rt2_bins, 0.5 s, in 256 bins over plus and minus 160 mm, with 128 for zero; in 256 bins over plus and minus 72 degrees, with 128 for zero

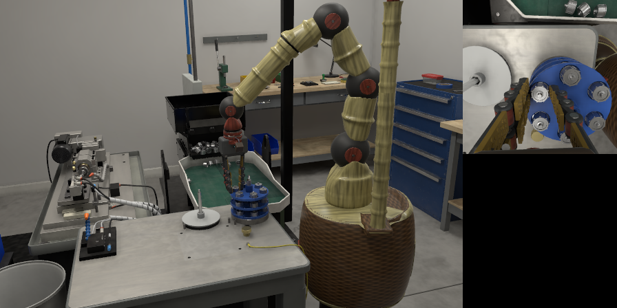R 426 7 119, 0 0 -100, -92 -39 0, 31. Base. Camera 275 1406 690, 11 -95 -31, -99 -10 -4

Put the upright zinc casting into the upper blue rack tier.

0 130 128 137 128 128 128 187 128 128 128
